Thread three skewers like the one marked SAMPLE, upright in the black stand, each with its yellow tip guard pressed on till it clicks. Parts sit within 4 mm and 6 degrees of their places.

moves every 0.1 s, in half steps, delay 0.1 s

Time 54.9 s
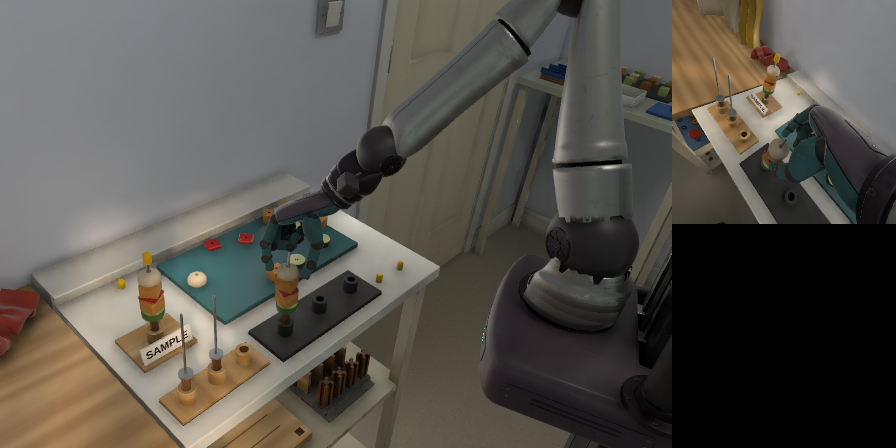C533 R494638435493595471403500524028t515517625i515576626m506544571r490541562l478539557e586526455

R503490529506492501500r500500502
R488490543508486501500r500500501l501500502
R469498551511482501500t500506500i500493500r500500501
R442510552514478502500t500511500i500489500e482570586
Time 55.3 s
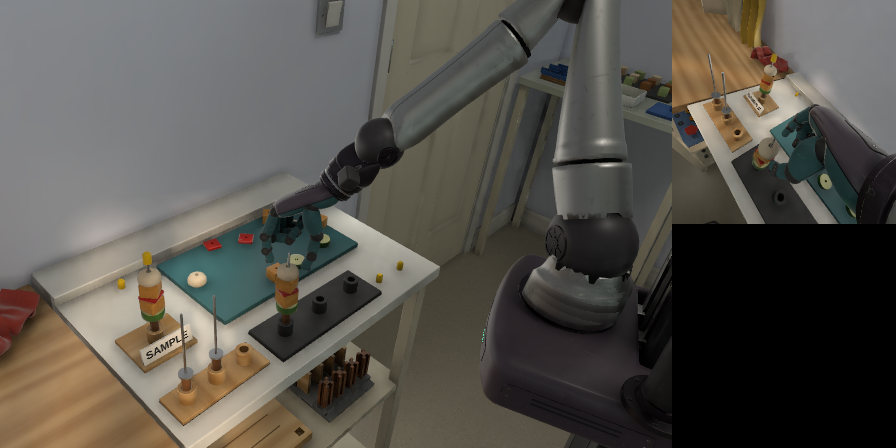C533 R494637440494596474402499519027t515517625i515576626m506543574r490540566l479539559e589529462

R419522549517474502500t500506499i500495499r501500500l500500499
R398532543518470503500t500504500i500495500l501500500
R386538537521468504500t500503499i500496499l501500500
R378542531524468504500t501508498i501490498m500500498r499500498l500500499
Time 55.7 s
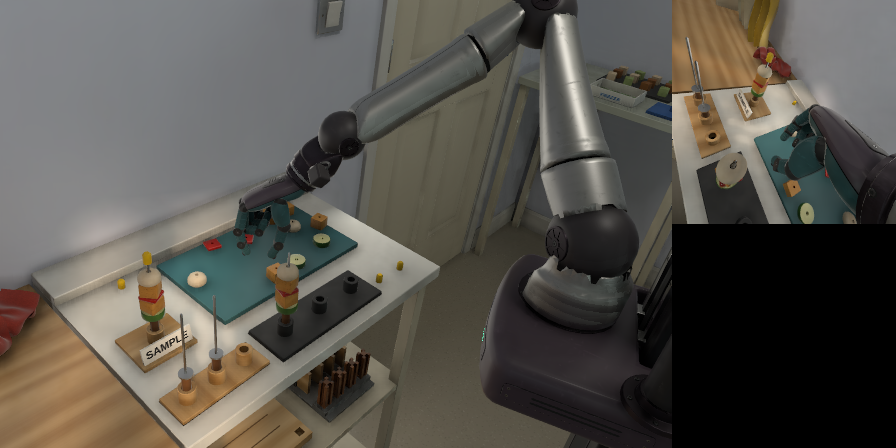C533 R479641449496598483400497502014t515526624i515567625m506543574r491540566l479539559e583543477

R375544526524466504500t500502500i500498500m500500501r499500500l499500500e399606537
R374546522524466504500t501505499i501496499m500500499r500500499l500500499e399612527
R374548522522466505500t500499501i500501501m500501501r500500501l500500501e399616514
R374548519522468505500t499497501i499503501e398612497
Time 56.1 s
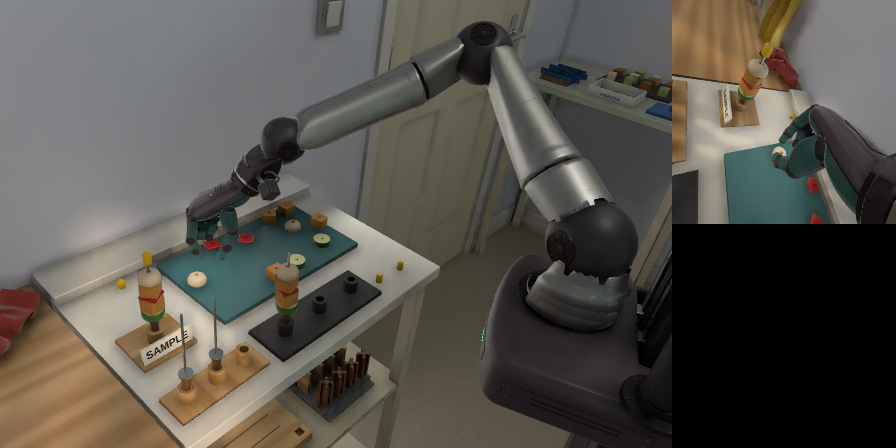C533 R457649455497600495402496482006t516532623i516561624m506543573r490540565l479539559e567561484

R373548517522468505500i499504501e398608482
R376546515522470505500t500498500m500500501e398608469
R379544512519472505500
R389542512517476505500
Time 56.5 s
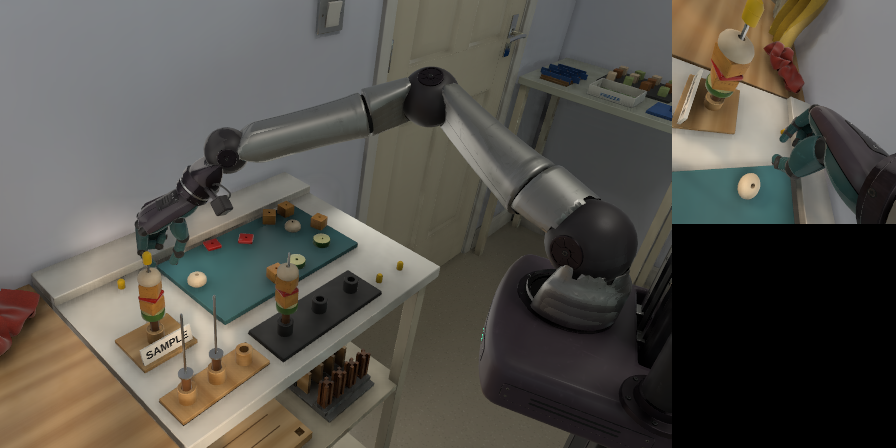C533 R435658458495600507407498463012t515528624i515565625m506544574r490540566l478539560e549581483

R403536511514480504500
R427526508511486504500
R453516505508490504500
R476506502
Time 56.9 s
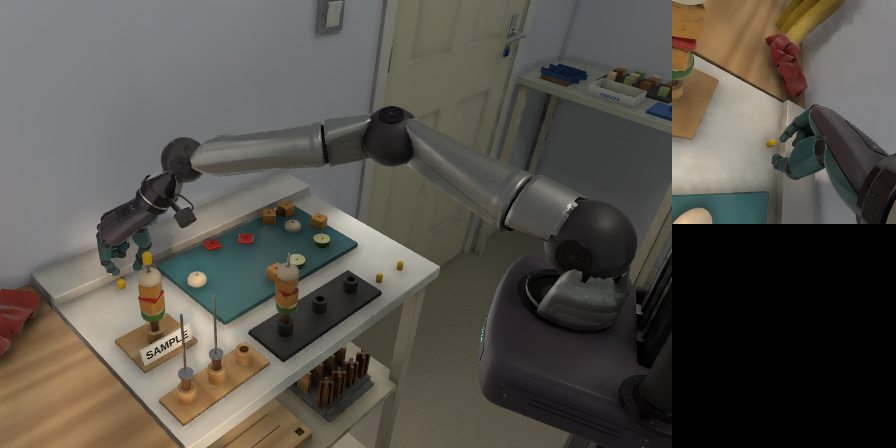C533 R419665460493599513412500452012t515528624i515565625m506544574r490540566l478539560e534595473

hold
hold
R500498500
hold
hold
